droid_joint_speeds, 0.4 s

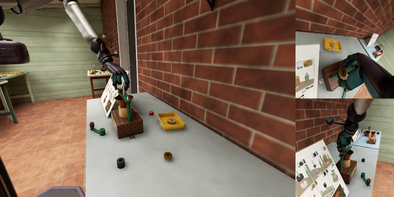R joints -17 62 -41 111 -3 2 75, 468 -216 192, -1 0 -100, 28 -96 0, 43, tips 15 18 124, 24 76 125, 6 76 125, -10 40 66, -21 39 59. Torso joints 917. Base. Camera 98 -793 348, 67 68 -31, 71 -71 -2

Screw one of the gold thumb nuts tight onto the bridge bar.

[0.76, -0.11, 0.17, 0.04, -1.63, -1.34, -0.81, 0.54, 0.000, 0.000, 0.000, 0.000, 0.000, 0.000, 0.000, 0.000, 0.000, 0.000, 0.000, 0.000, 0.000, 0.000, 0.000, -0.002, 0.000, 0.000, 0.000]
